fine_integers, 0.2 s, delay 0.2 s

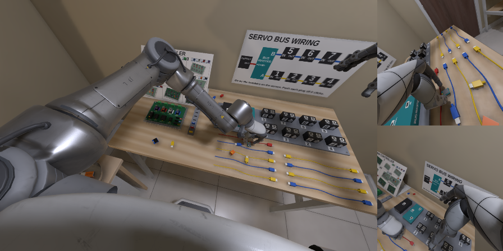R 584 -367 389, -5 29 -95, 99 17 0, 104, tips 9 -10 133, 25 112 135, 6 113 135, -11 113 131. L 522 -202 33, 0 -3 -100, -17 98 -3, 14, tips 15 -29 134, 16 -72 135, 7 -47 80, -11 -43 71. Base. Head 14 54. Camera 126 15 639, 56 15 -82, 25 -97 0
58392,-36677,38903,-18644,-22186,-2837,10370,877,-990,13310,2487,11225,13492,649,11268,13534,-1136,11308,13135,52244,-20202,3251,2756,-31277,404,1402,1508,-2926,13384,1622,-7195,13547,709,-4701,8012,-1119,-4336,7106,0,0,0,2504,9500

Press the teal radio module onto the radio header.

58352,-36663,38927,-18645,-22187,-2827,10370,878,-985,13311,2491,11221,13493,655,11266,13535,-1140,11305,13136,52090,-20180,1069,2707,-31297,411,820,1508,-3326,13384,1622,-6695,13547,703,-4694,8013,-1119,-4342,7066,-1,13,1,2520,9487
